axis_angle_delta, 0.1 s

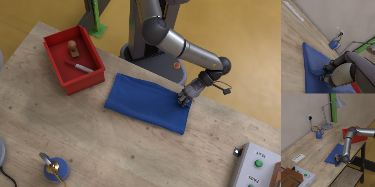R 531 -150 30, 11 -41 -91, 25 -87 42, 1, tips 11 29 105, 19 41 105, 4 43 106, -10 38 103. Camera 824 -495 1054, -34 18 -92, 33 94 6

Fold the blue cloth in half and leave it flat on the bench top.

position: -0.2 0.3 0.0; rotation: -0.87 -0.46 -0.15 0.1; gripper: 0.1; thumb: 0.4 2.4 -1.0; index: -0.4 -1.3 -0.6; middle: 0.0 -0.9 -0.5; ring: 0.0 0.0 0.0
